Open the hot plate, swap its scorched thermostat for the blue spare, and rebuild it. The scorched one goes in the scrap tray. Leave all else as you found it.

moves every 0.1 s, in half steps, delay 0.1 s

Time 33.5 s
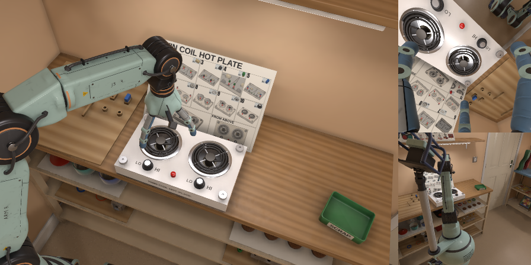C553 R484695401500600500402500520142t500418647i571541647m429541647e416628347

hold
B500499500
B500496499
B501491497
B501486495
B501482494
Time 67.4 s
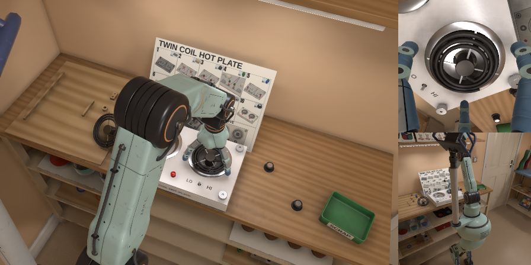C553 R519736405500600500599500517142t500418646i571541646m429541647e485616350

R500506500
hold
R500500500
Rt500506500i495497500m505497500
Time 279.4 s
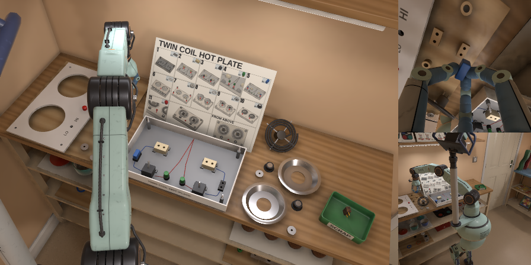C553 R445735472500600499593500464009t500482646i506506642m492507643e455653390

R515450418500502500500i503489499m502486495
R535458408t500521489
R555474409t500522487i501488497m504484493
R570490412498502501500t500524486i499486495m506483491
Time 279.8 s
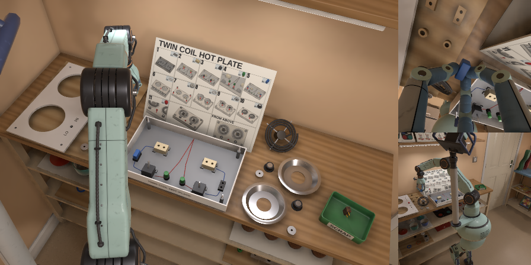C553 R450726455500600500593500464009t500482646i506506643m492507643e458633376

R579498411m507482491
R582500411t500523486
R582498411500500500500i500486496m506482491
R583498413
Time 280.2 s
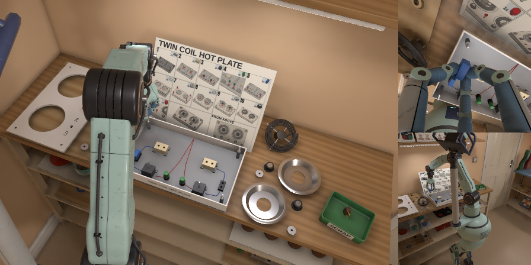C553 R467726435499600501593501463008t500482646i506506642m493506643e466620361

R583500413499502498500
R583500410t500524486i501486496m505482492
R582500411
R580500413498502501500
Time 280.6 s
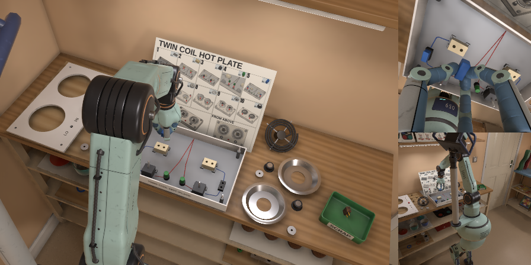C553 R485725416499600501592501462008t500482646i506505642m493506643e471612347

R583500413
R584500412
R583500413
R583508420
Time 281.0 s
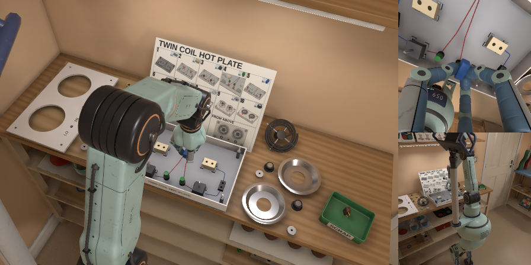C553 R503725396498600501592503461008t500482646i506505642m493506643e474608336

R585518433499502498500
R589534453t499525485i502486497
R588546471
R571544486
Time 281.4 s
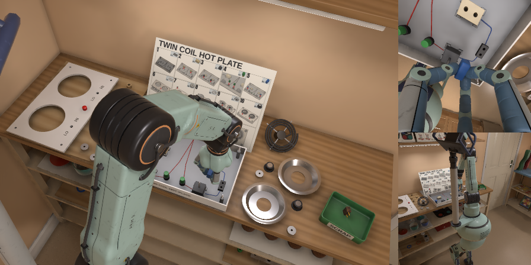C553 R522731383497600501592503460008t500482646i506505642m493506643e479608334

R547532493
R525516497
Rt500522487i503488498m503485494
Rt500518491i505491500m500488497
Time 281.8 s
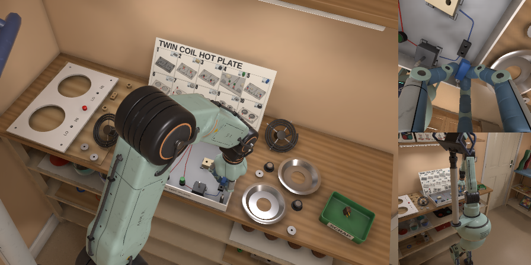C553 R531736381498600501592503460008t500482646i506505642m493506643e487612339

hold
R500504503t500519490
R499518513t500521488
R498532521
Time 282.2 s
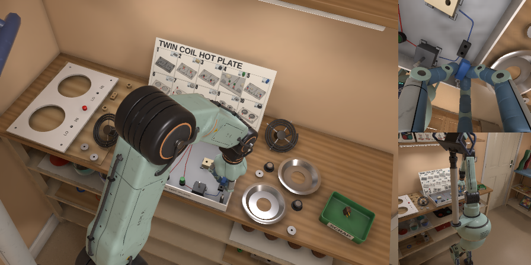C553 R530737382498600501592502460009t500481646i506506643m492506643e487612339

R500536520
R501530512
R501516504t500520489i504490499
hold
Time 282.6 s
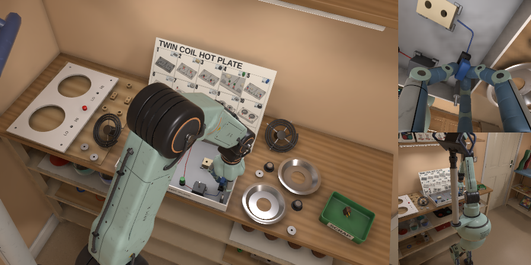C553 R530744385498600501592502460009t500482646i507506643m492506643e490616345

hold
R500500500
hold
R500504497
R500506497500502500500
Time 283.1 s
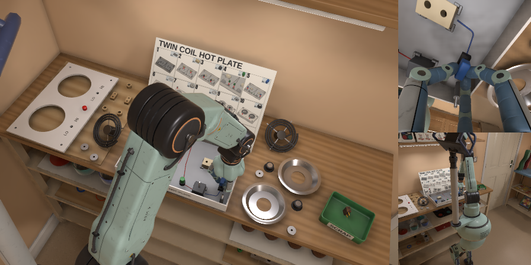C553 R530744385498600501592502460009t500482646i506506643m492506643e491616345

R500510497
R500510497
R500508500
R500506500
